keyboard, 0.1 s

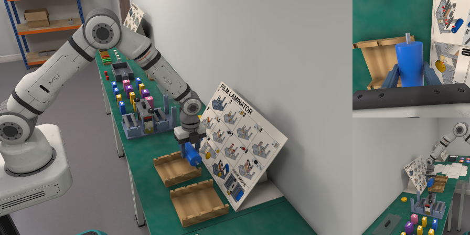R 36 722 857, 0 100 0, 93 0 38, 49. Base. Camera 789, -1 55 84, 100 3 0

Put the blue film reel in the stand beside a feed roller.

> a5 r9 w18 x8
